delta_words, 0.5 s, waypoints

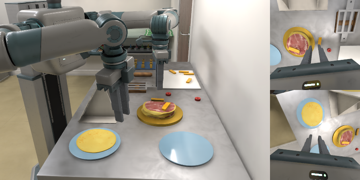R -46 347 602, 6 99 13, 46 -14 88, 28. L 98 389 917, 0 100 0, -6 0 100, 26. Camera 478, -1 41 91, 100 2 0

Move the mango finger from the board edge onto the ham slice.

R right 0 tipaway 0 L left 4 down 33 away 29 cw 14 open 10
